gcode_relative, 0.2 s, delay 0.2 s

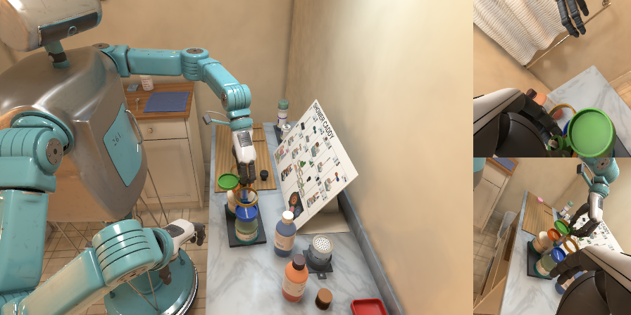R 334 -380 252, 0 0 -100, 50 87 0, 85, tips 15 -3 124, 22 97 125, 4 97 125. L 481 -124 232, -2 -1 -100, -28 96 0, 18, tips 16 -28 124, 21 -61 126, 4 -61 125. Base. Camera 448 -692 787, 2 76 -65, 100 -5 -3

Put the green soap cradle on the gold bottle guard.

T1 G91 G1 X0.0 Y0.0 Z0.0 A0.0 B0.0 C0.0 S85.4
T2 G91 G1 X0.0 Y0.0 Z0.0 A0.0 B0.0 C0.0 S19.4
T2 M100 (thumb) -0.5 7.2 1.1
T2 M100 (index) 0.1 -5.3 0.7
T2 M100 (middle) -0.2 -3.8 0.9
